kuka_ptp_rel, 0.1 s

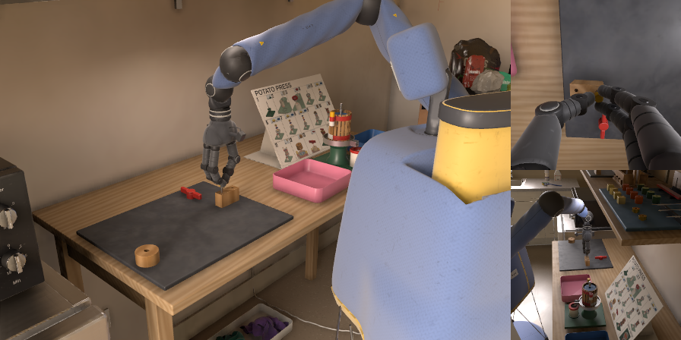R joints 138 -13 -101 98 -58 42 93, 485 357 100, 0 0 -100, -42 91 0, 1, tips 0 -12 176, 15 12 178, -15 9 178. Torso joints 396. Base. Camera -750 775 645, 85 -36 -37, -39 -92 0

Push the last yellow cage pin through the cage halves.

PTP_REL {A1 0.24, A2 0.06, A3 0.14, A4 -0.19, A5 -0.19, A6 0.35, A7 -0.19}
GRIP(0.2)
